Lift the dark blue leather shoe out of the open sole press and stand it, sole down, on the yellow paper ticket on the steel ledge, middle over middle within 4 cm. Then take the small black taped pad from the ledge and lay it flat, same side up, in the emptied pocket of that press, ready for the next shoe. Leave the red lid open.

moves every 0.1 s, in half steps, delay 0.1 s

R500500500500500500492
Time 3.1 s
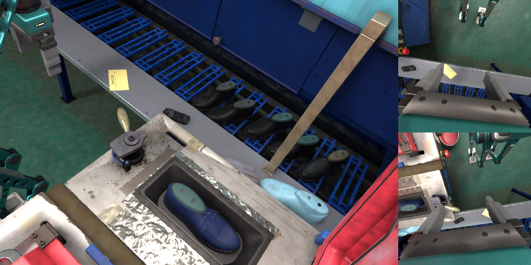C552 R429620377500600500421500561094e426594309 L399634449501600500421500561094e333603473

R512506491502504498500
R531512474506512496500e500530472
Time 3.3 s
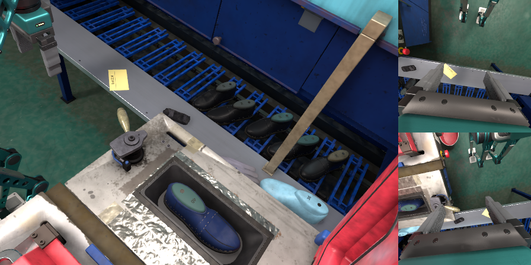C552 R430620376501600501422500562091e426595308 L399634449501600500421500561094e333603473

R549522455512518491500e489544451
R563530442513524487500e482558439
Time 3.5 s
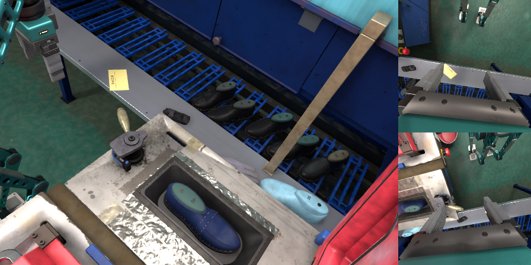C552 R435623371504600505426500568086e425600303 L399634449501600500421500561094e333603473

R569534438513528485500e477562441
R575534438513530485500e481568449
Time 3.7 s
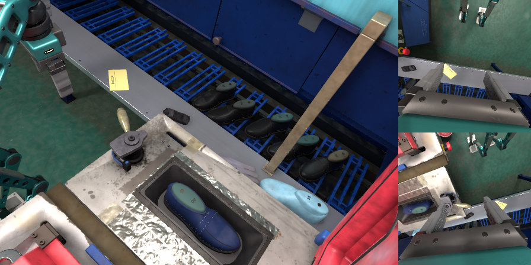C552 R443627364510599509434499575086e423608296 L399634449501600500421500561094e333603473

R579532443511530483500e482558459
R583532449509530483500e474536467
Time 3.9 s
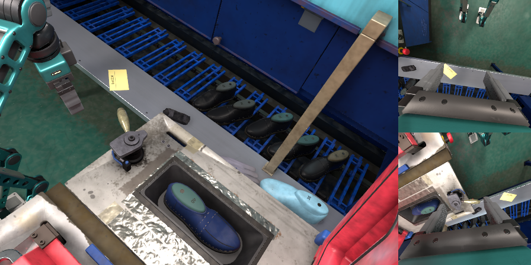C552 R451630358517598513443499582086e421615291 L399633448501600500421500561094e333603473

R583534453507532484500
R584538457505532486500
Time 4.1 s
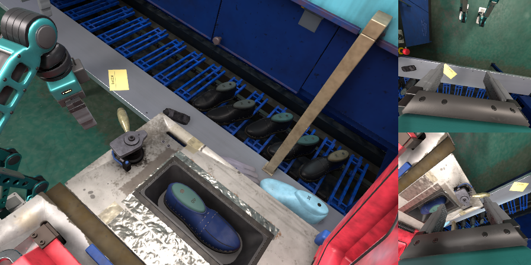C552 R458633354522597514450499587086e419616290 L399634448501600500421500561094e333603473

R586542463505534486500
R590546471503534486500
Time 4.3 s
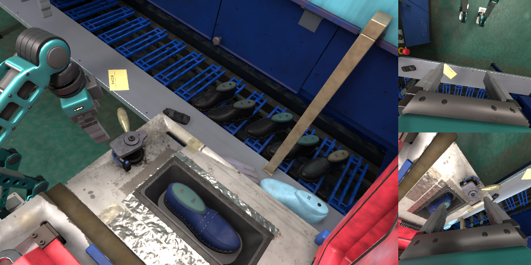C552 R470639349530595512464499593086e415618287 L399634448501600500421500561094e333603473

R591548479501534488500
R590550489502536492500
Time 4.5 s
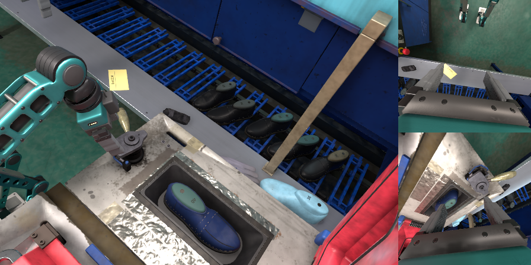C552 R478643347534593510473500596086e416618287 L399633448501600500421500561094e333603473

R584550491502536494500
R580548489500536498500
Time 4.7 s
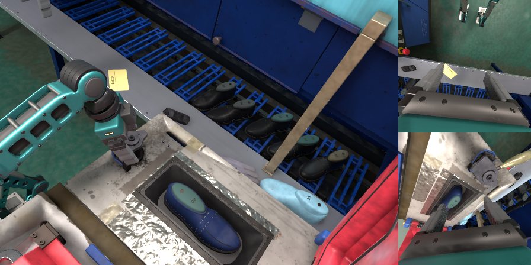C552 R489650345538592504490499600086e421619290 L399634449501600500421500561094e333603473

R577544484500536502500
R575546480500536504500
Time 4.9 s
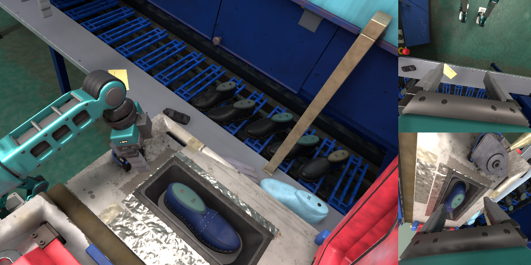C552 R498655343537593499504499600086e426620293 L399634449501600500421500561094e333603473

R573542476500536504500
R569540474500536506500
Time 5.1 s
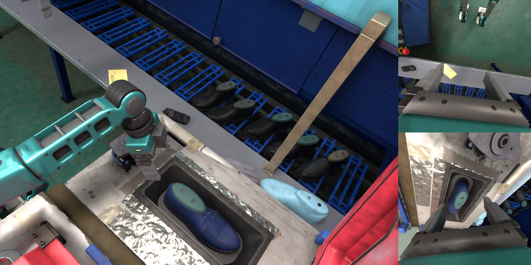C552 R504659342535593496514499599086e429622295 L399634448501600500421500561094e333603473

R565538472500536508500
R562538468502536508500
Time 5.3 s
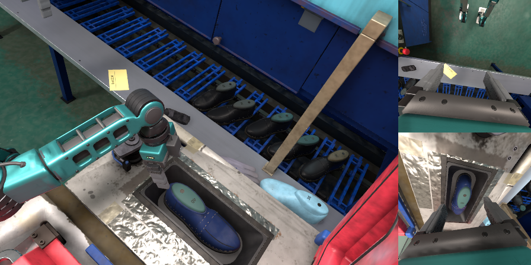C552 R513664338530595491530500595086e437629302 L399634449501600500421500561094e333603473

R560538468505534510500
R558536471505534510500
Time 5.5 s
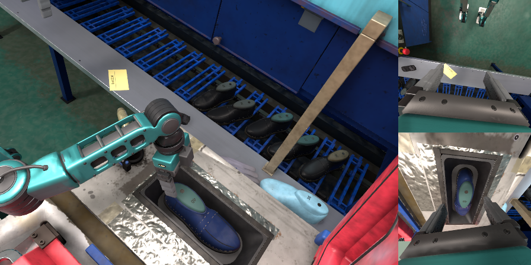C552 R520668334525596489542499591086e442636309 L399633448501600500421500561094e333603473

R549532477505530510500
R535524484502524508500
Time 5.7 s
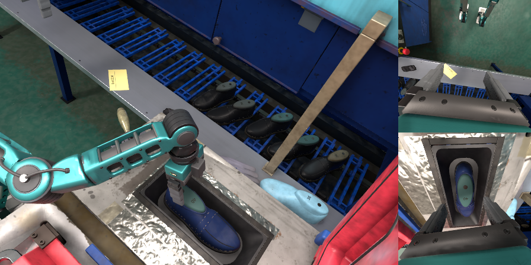C552 R525672331520597489553499585086e447642318 L399634449501600500421500561094e333603473

R523516487500516504500
R515512489500510502500
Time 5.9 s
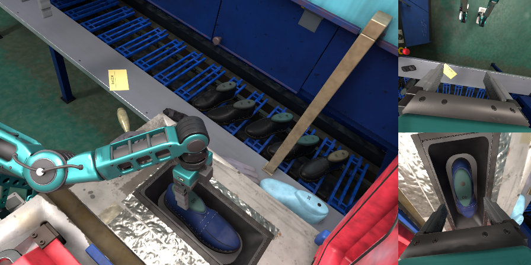C552 R528673330517598488558500581086e450643323 L399634449501600500421500561094e333603473

R510508493500506502500
hold
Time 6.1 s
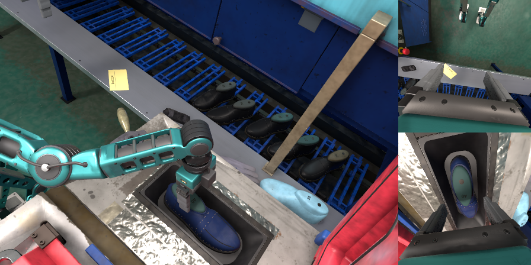C552 R529674329516598488560500580086e450643325 L399634449501600500421500561094e333603473

hold
hold
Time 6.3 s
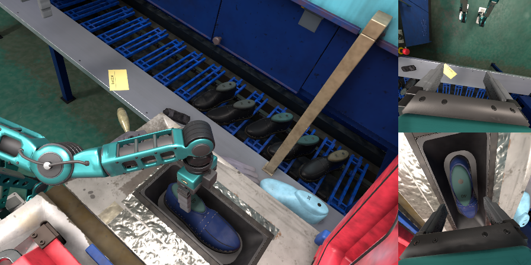C552 R529674329516598488560500580086e451643326 L399634449501600500421500561094e333603473

hold
R502504498
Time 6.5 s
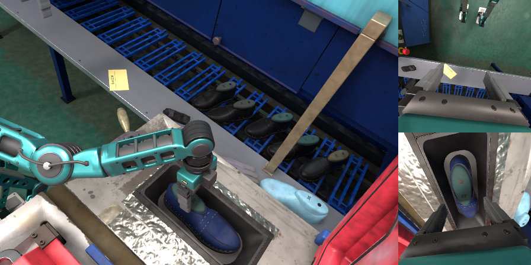C552 R529674329516598488560500580086e451643326 L399634449501600500421500561094e333603473

R506520494
R512540491500502500500
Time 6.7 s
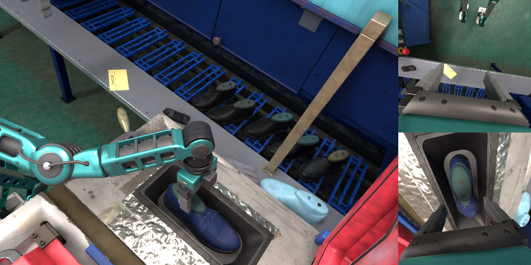C552 R530676329516598488560500580086e451643326 L399634449501600500421500561094e333603473

R517560489
R519570489
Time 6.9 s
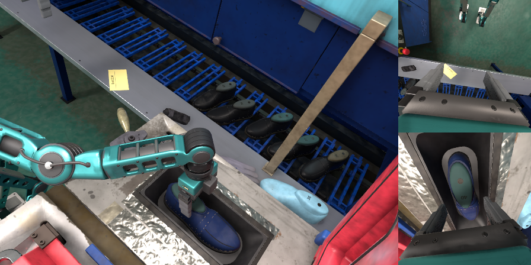C552 R531681328516598488561500579086e451644326 L399634448501600500421500561094e333603473

R514564491
R510552493
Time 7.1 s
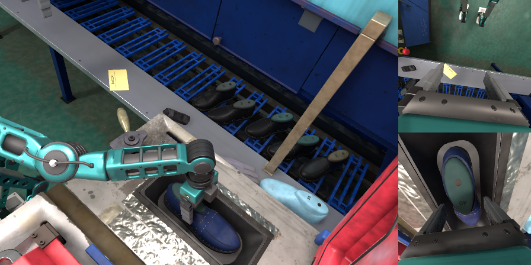C552 R533690326516598488561500579086e451646329 L399634448501600500421500561094e333603473

R504540498
R502528498
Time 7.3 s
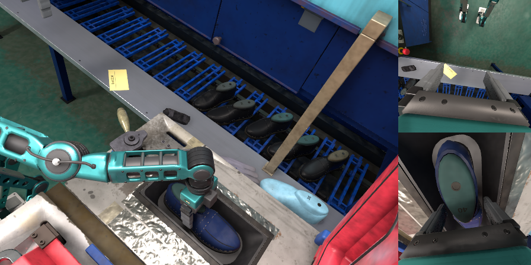C552 R534695326516598488561500579086e452647330 L399634449501600500421500561094e333603473

R502514498
hold
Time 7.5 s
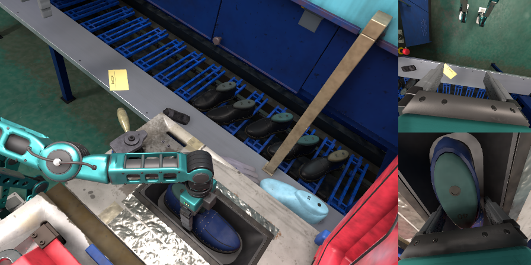C552 R534697326516598488561500579086e451648330 L399634448501600500421500561094e333603473

hold
R500500500500502500460
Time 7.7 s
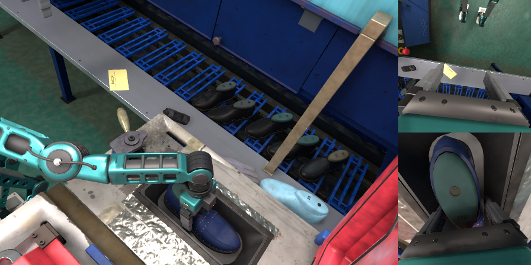C552 R534697326516598488561500579086e451648330 L399634449501600500421500561094e333603473

R500500500500502500460
R500500500500500500460
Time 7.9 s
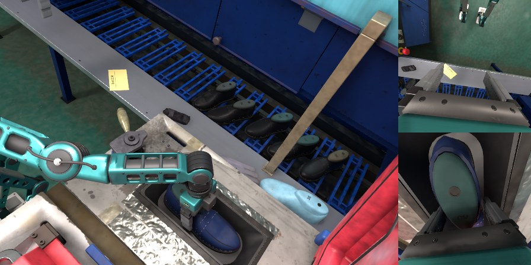C552 R534697326516598487562500579075e452648331 L399634449500600500421500561094e333603473

R500500500500500500460
R500500500500500500460
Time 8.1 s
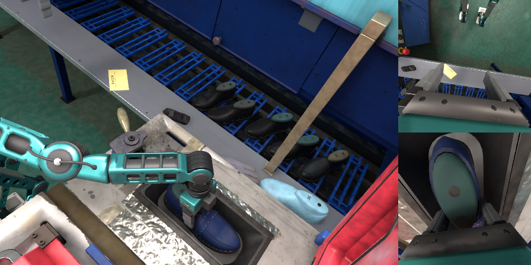C552 R534697326516598487561500579066e452648331 L399634449501600500421500561094e333603473

R500504500502500500490
R500500500502500500490
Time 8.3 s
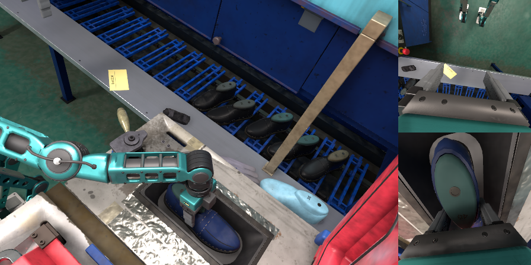C552 R534696326516598487561500579062e451648330 L399634449501600500421500561094e333603473

R500482498500500500490
R500456500500500500490
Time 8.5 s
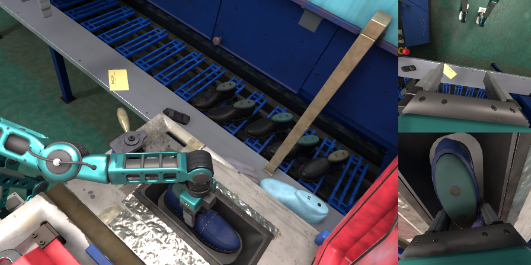C552 R534696326515598487561501579062e452647330 L399634448500600500421500561094e333603473

R502424502
R500408504
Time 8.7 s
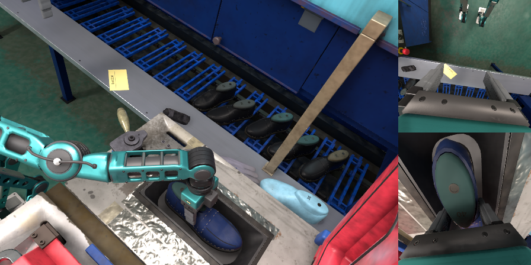C552 R534691326516598488561500579061e452646330 L399634448500600500421500561094e333603473

R498410506
R498428504500500498500
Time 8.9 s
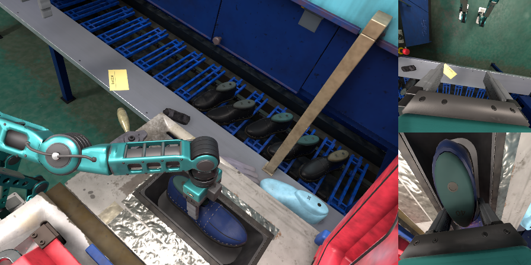C552 R534679326515598488561500579061e453640333 L399634448500600500421500561094e333603473

R498458502
R498490500
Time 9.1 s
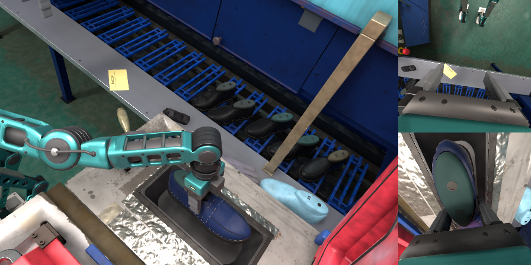C552 R534674327516598488561500579060e453638333 L399634448500600500421500561094e333603473

R500496500
hold
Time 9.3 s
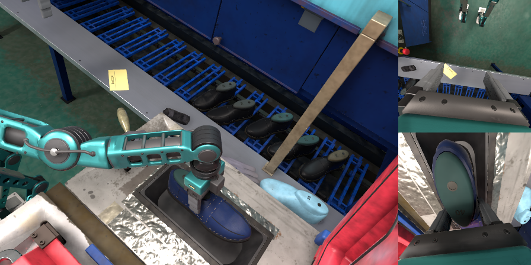C552 R534674326516598488561500579060e453638333 L399634448500600500421500561094e333603473

hold
R498494502
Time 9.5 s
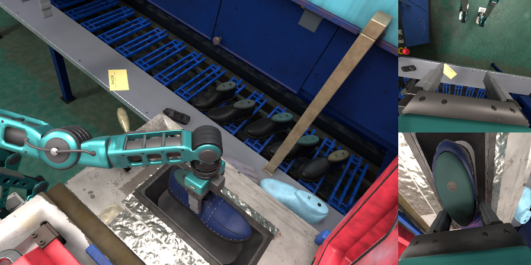C552 R534674326516598488561500579060e453638333 L399634448500600500421500561094e333603473

hold
R499492518
